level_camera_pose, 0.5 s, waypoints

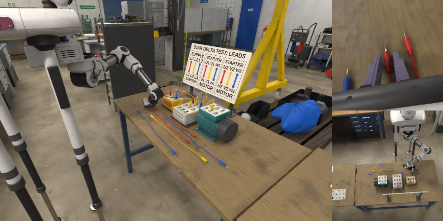R -147 592 1190, -39 67 63, 85 0 53, 23. Base. Camera 610, 0 47 88, 100 1 0
R463648548461567563585500553023 B500500500

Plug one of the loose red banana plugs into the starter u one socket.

R463648548461567563585500553000
